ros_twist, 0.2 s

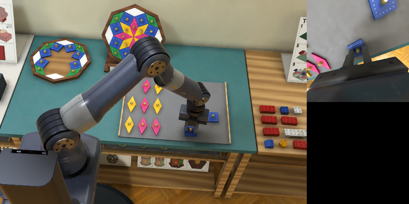R 299 -449 32, 0 0 -100, -16 -99 0, 26. Base. Camera -560 -291 1296, 61 0 -79, 5 -100 4

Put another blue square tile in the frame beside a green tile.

twist: {linear: {x: -0.003, y: 0.001, z: -0.002}, angular: {x: 0.01, y: 0.01, z: 0.00}}
gripper: {position: 0.000}
cmd_vel: {linear: {x: 0.000, y: 0.000}, angular: {z: 0.00}}
